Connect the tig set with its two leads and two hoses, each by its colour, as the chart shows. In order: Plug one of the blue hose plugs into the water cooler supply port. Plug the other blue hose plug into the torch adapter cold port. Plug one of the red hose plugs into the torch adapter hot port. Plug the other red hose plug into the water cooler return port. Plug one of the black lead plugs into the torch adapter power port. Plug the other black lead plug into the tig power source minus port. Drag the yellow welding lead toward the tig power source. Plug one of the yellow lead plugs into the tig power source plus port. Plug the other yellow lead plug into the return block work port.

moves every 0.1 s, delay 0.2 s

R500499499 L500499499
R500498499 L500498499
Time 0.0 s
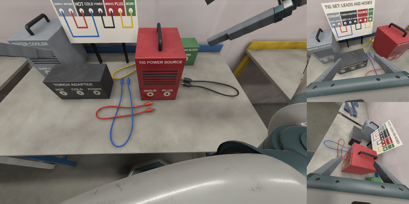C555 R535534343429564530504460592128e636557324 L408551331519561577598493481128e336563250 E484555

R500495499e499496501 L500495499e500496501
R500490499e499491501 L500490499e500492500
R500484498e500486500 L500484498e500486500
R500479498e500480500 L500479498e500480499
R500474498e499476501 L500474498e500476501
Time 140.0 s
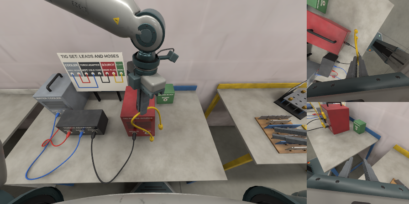C550 R652640316445564553570501572040e664534228 L486591315487599491560500420007e417493324 E500550

B500466500
B500475500
B500484500
B500493500
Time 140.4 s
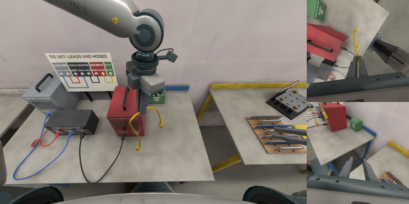C550 R652640316445564553570501572040e662534228 L486591315487599491560500420007e415493324 E500550

hold
hold
hold
hold
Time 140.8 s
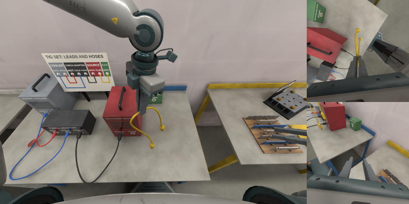C550 R652640316445564553570501572040e661534228 L486591315487599491560500420007e414493324 E500550

hold
hold
hold
hold
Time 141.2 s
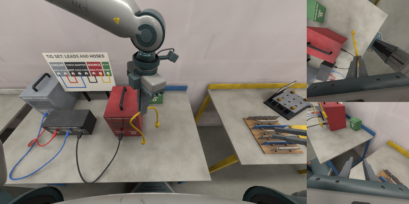C550 R653640316445564553570501572040e662534228 L487591315487599491560500420007e416493324 E500550

hold
hold
hold
hold
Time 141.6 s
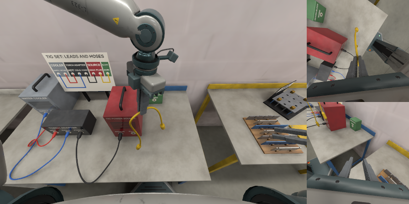C550 R653640316445564553570500572040e662534228 L487591315487599491560500420007e416493324 E500550

E508500
E530500
E560500
E584500
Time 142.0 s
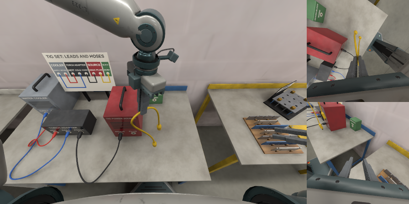C550 R654640314445564554571501571040e662534226 L488591315487599491558500419007e417493325 E501550

E589500
E570500
hold
hold
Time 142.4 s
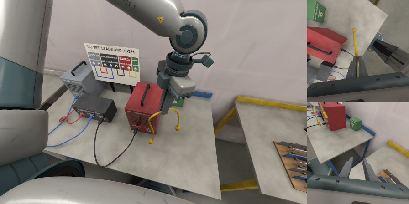C550 R671640260466564569590501544040e651534174 L514591314485599495530500404007e451493346 E519550

hold
hold
hold
hold
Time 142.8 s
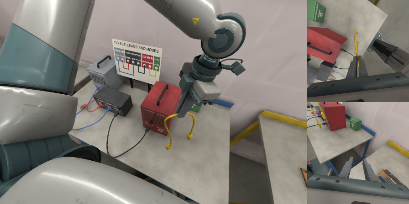C550 R673640243472564572594501535040e644534159 L522591312484599497520500402007e462493350 E525550

hold
hold
hold
hold
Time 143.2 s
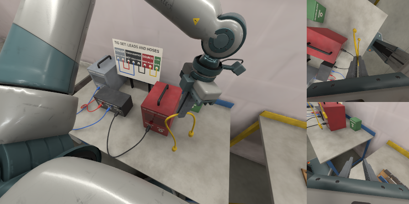C550 R673640243472564572594501535040e644534159 L522591312484599497520500402007e462493350 E525550

hold
hold
hold
L515502506500504498500
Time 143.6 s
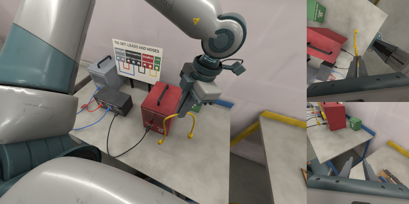C550 R673640243473564572594501535040e644534159 L522591312484599497520500402007e462493350 E525550

L532506513501508495500
L548509520501512494500
L555511523501513492500
L558512526501514492500
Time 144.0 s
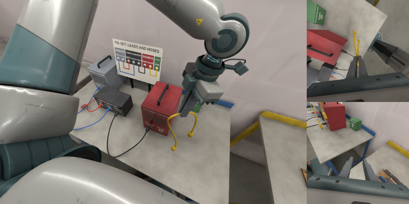C550 R673640243473564572594500535040e645534159 L528592314487599498515500401007e467496352 E525550

L557513527501515491500e529525505
L555515530501515491500e527526505
L553516532501515490500
L550518535500515490500
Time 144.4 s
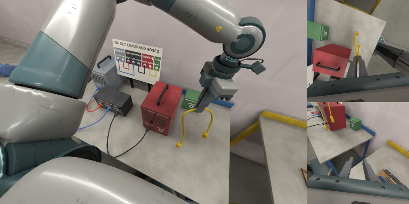C550 R673640243473564572594501535040e644534159 L547596323494600499499499400007e476505353 E525550

L547520538499516491500
L543522542499516491500
L539525543499515491500
L534531539499515491500
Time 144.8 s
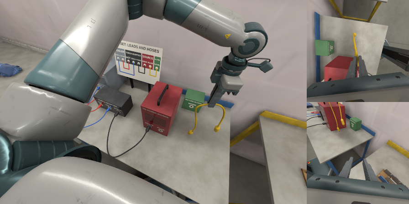C550 R673640243473564572594501535040e644534159 L566604336504600498479499402007e482516356 E525550

L528538532499514491500
L518545516499512492500e508540507
L509549501499510494500
L500549485
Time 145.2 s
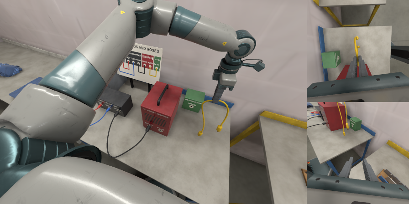C550 R673640242473564572594501535040e644534159 L577616347512599494463499407007e485530359 E525550

L493547475500504497500
L488543469
L486540466
L485539465
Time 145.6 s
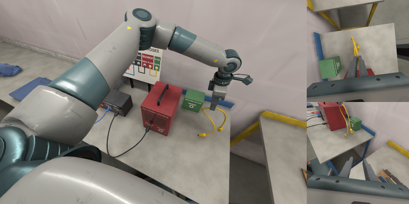C550 R673640242473564572594501535040e644534159 L576632341515599494458501409007e485538361 E525550

L485538465
L485539465
L485538465e510518497
L485538465
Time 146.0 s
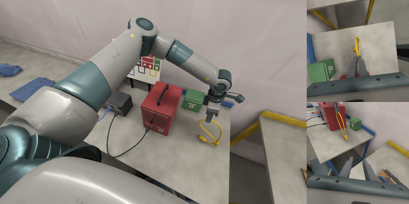C550 R673640243473564572594501535040e644534159 L572645330516599493458501409007e487544361 E525550

L485537465
L485538465
L485538465499500500500
L485538464
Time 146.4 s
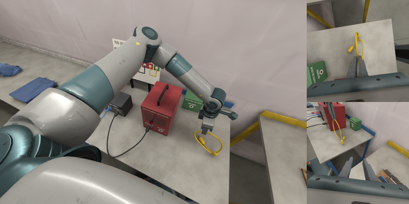C550 R673640243473564572594501535040e644534159 L568656320516599493458501409007e490551360 E525550

L484538465
L484537464e513530491
L485537464
L484536464
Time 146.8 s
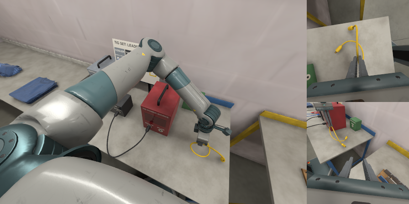C550 R673640243473564572594501535040e644534159 L563669309516598493458500409007e494561358 E525550

L484536464
L483536464
L483536464
L483536464e509539483
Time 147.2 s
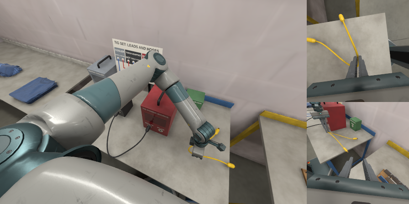C550 R673640243472564572594501535040e644534159 L558681297516598492458500409007e497573354 E525550

L484536463
L484536463
L484536464
L485534466e495549479
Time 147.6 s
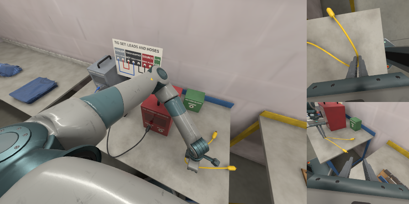C550 R673640243473564572594501535040e644534159 L553694285516598493458500409007e499587349 E525550

L486531469e491548480
L490522478e492535485
L494512488e497519491
Le500507496
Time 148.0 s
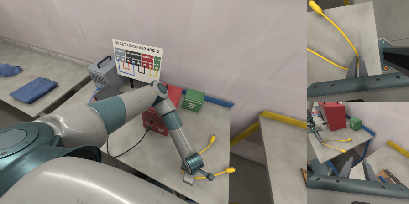C550 R673640243473564572594501535040e644534159 L549705274516598492458500409007e497602343 E525550

hold
hold
hold
L488500508
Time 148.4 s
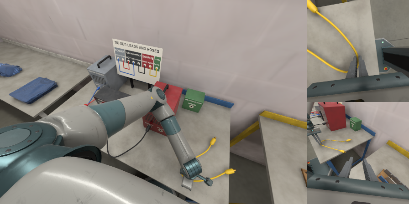C550 R673640243472564572594501535040e644534159 L548707273516599493458500409007e497603342 E525550

L477500517
L469501527500500500500
L466501530e457502521
L465501531e454503520
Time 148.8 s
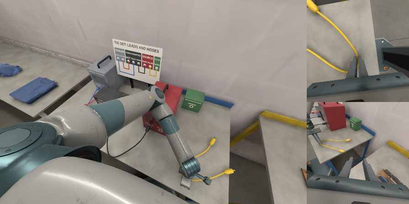C550 R673640243472564572594501535040e644534159 L544707276516598493458500409007e491602346 E525550

L465501531e454501519
L465501531e450502518
L466501531e450501516
L467501530
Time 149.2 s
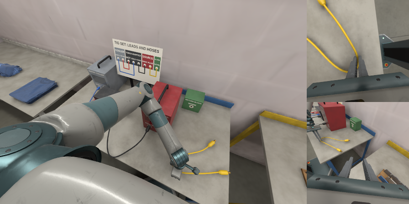C550 R673640243473564572594501535040e644534159 L534707285516598493458500409007e476603352 E525550

L469501528e456497512
L477501521e465501507
L485501512e474505502
Le486506499
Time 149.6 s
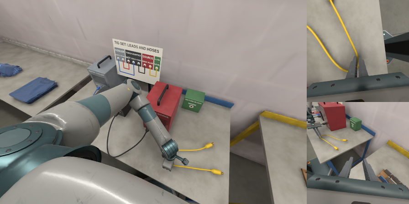C550 R673640243472564572594501535040e644534159 L525707295516598493458500409007e461603356 E525550

hold
L498501501
hold
hold
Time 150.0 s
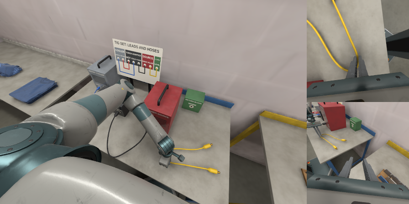C550 R673640243472564572594501535040e644534159 L522707296516598493458500409007e458604356 E525550

L498501501500500500539
hold
hold
hold
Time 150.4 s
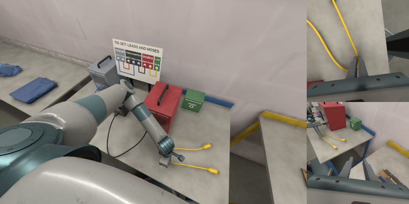C550 R673640243473564572594501535040e644534159 L522707297515599493458500409047e458604356 E525550

R497499501500501500500 L499496500
R486504511499506500500 L499481500
R473510523499513499500 L499464500
R461515535498519499500 L498450501e501471514
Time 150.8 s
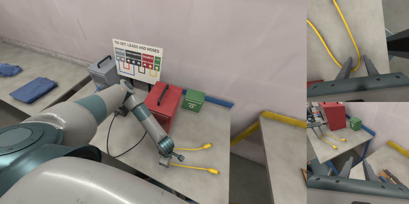C550 R673640243473564572594501535040e644534159 L522707297515599493458500409046e458604357 E525550

R455517538498521499500 L497446502500499499500e500467515
R461515532498518500500 L494456504499498498500
R471511522498513500500 L493469505499498498500
R480508514498509500500 L492479507499497498500
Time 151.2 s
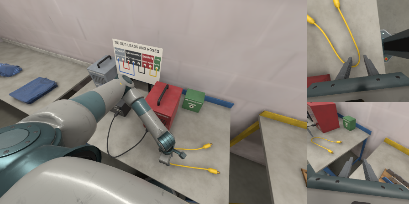C550 R661645254488565575599500515040e643536156 L522692297516598493458500409046e457594361 E525550

R484506512499508500500 L491484508499497498500
R484505511499507500500 L491485509499497497500
R484505511499507500500 L490485509499497497500
R483505511499506500500 L490485509499497497500
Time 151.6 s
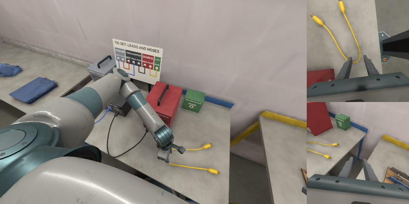C550 R655648260497567574600501504040e642541154 L520684300519598492461500408046e450590363 E525550

R483506512499507500500 L489486510498497497500
R483506513499507500500 L488486511498496496500e474486504
R484506513499507500500 L488486512499496496500e471487504
R483506513499507500500 L487486512499496496500e470488502
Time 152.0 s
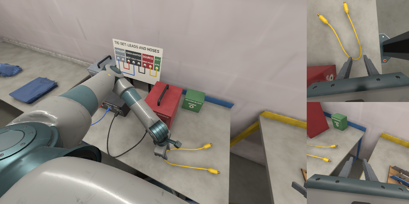C550 R650650264503568574600501496040e641549151 L517680303523597491464500407046e442587365 E525550

R483505513499507500500e503521505 L487487513499496496500e469488501
R483505513499508499500e506518510 L487487513499496496500
R481507515499509500503e512514520 L485484515499495495500
R474510521498512500500e524510542 L480478521498493493500
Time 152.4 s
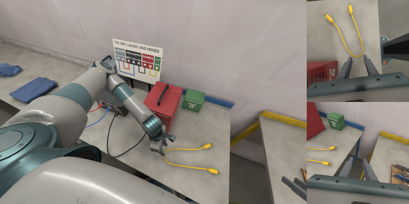C550 R645653268509569572599501488040e642557151 L513675307527596491469500405046e432583365 E525550

R468512527498515500500 L474472527498491491500
R463513532498518500500e543503599 L470468533497489490500
R460513534499519500500e540511613 L468466535498489489500
R457515534499520501500e528528618 L467464536498488489500
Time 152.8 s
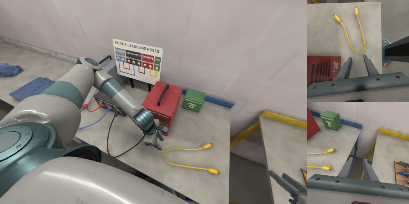C550 R637657276518570569597500474043e652559170 L507668315536593492477500403046e412576363 E525550

R455517534499521501500e515544618 L467463536499488489500
R454518534498522501500 L466461536499488488500
R453519535498522501500 L465460538499487487500
R451519536498523501500 L463458540500487487500
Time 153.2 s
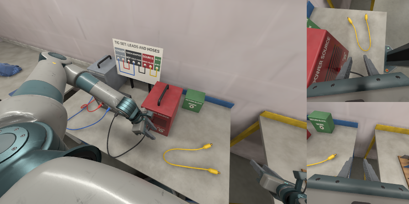C550 R624662287533572562588500453043e659570207 L497656326547588496490500400046e386565351 E525550

R450520538498524501500 L461457543501486487500
R448521539497524502500 L461456544501486486500
R449522539497525502500e444551589 L460455545502486486500
R450524538498525502500e440548577 L460454546502486486500
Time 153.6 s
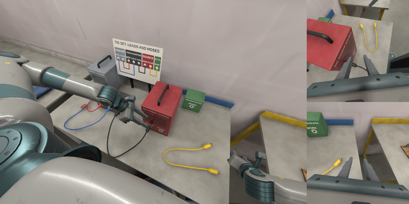C550 R609669299546574550573501432043e649589244 L485643340560580503505500400046e363557331 E525550

R455528536498525502500 L460453546503485486500
R462533534499525502500 L460453546503485486500
R477538527499523503500 L460453545504485486500
R491540520499520503500 L460454545505486487500e482509453
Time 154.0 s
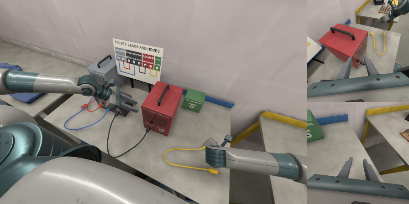C550 R592679314557576530547500412043e630605266 L470626357571568517524500403046e349556309 E525550

R501531511500513502500 L463457541505487488500
L468462535505489490500
R503506501 L478473524503492493500
L488485513502495496500
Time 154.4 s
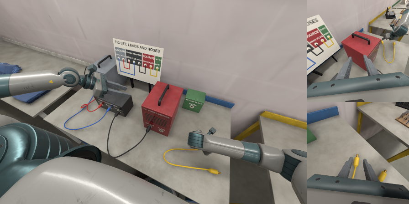C550 R589690319560578519530499405043e622612270 L458612372576556531538500407046e344559295 E525550

L496493505
hold
hold
hold
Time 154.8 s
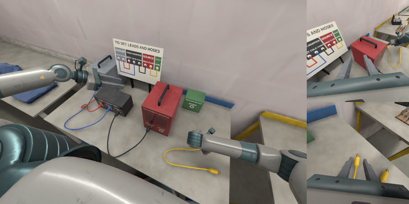C550 R590690320560578519530500405043e622612270 L455609375577553535542500409046e343560292 E525550

hold
hold
hold
L502499498
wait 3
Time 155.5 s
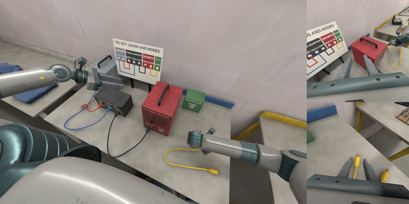C550 R590690320560578519530500405043e622612270 L455609375577553536542500409046e343560292 E525550

R505513499500500498500 L501498498
R509525500501501496500
R510535501502501494500
R509535502502500494500 L501499498
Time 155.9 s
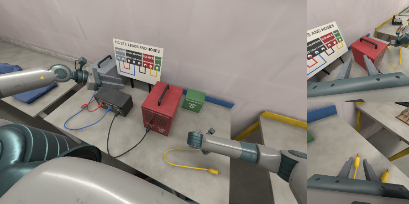C550 R591693320561577519530500405043e621614270 L455609375577553536542500409046e343560292 E525550

R505532501
R504526500
R501517499
hold
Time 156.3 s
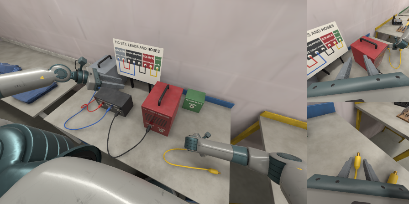C550 R593705320566573520530499405043e616619269 L455609375577553535542500409046e343560292 E525550

hold
R500501499500500500460
R500501499500500500460
R500501499500500500460
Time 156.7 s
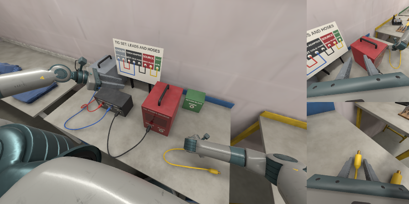C550 R593706321566573520530500405043e615620269 L455609375577553536542500409046e343560292 E525550

R501501497500500500490
R501501497500500500490
R501501497500500501490
hold
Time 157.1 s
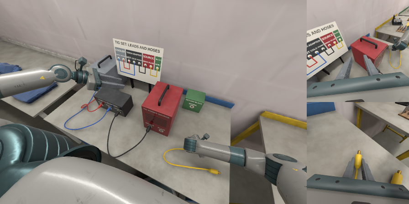C550 R593706321566572521530500405025e615620269 L455609375577553535542500409046e343560292 E525550

hold
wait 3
R501482498
R498465498499498500500
R481457501499492502500e509481511
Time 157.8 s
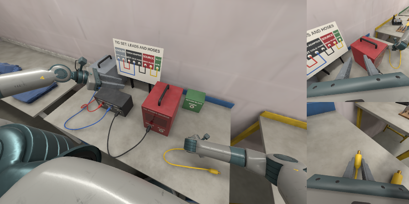C550 R593706320565573521530500405025e616619269 L455609375577553535542500409046e343560292 E525550

R461464501499486503500e498486517
R442478500498483503500
R432488501498482503500
R427495500498482503500
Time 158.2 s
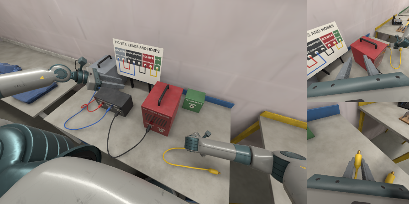C550 R586695321561575526539500408025e616615273 L455608375577553535542500409046e343560292 E525550

R425498500498482504500
R424500499498482504500
R425500499497482504500
R425500500497482504500
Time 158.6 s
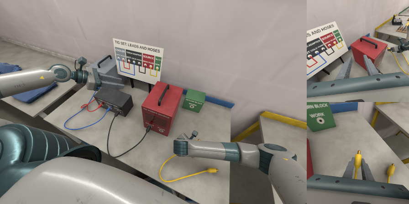C550 R562693322552577536557500418025e605618280 L455609375577553536542500409046e343560292 E525550

R425500500497482504500
R424500500497482504500
R424500501497481504500
R424500504496481503500e451498520
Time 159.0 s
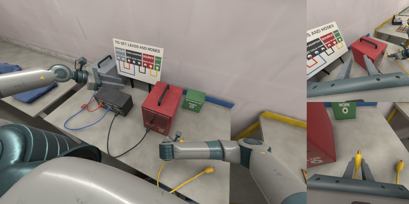C550 R537693322541580543573499432025e590621286 L455608375577553536542500409046e343560292 E525550

R428502508496481503500e453494520
R444503518497483503500
R462505525497485503500
R482504522498490502500
